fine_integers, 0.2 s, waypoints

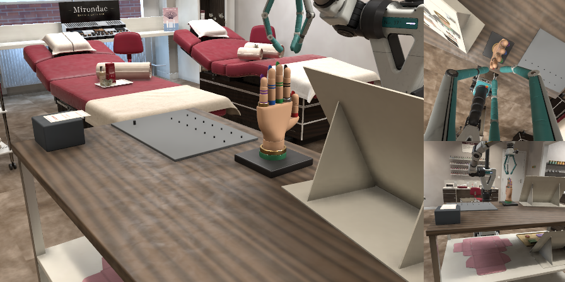R 643 44 1144, 0 0 -100, -14 -99 0, 31, tips 0 -22 199, 19 11 199, -19 11 199. Base. Camera 1451 761 1285, -59 -74 -33, -78 63 -2
64281,4353,114352,-31293,2223,56,3107,0,-2190,19903,1921,1110,19942,-1866,1109,19893,0,0,0

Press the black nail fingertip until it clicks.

64406,4509,114352,-31343,1128,75,3046,0,-2211,19908,1933,1108,19937,-1889,1132,19901,-83,7,0
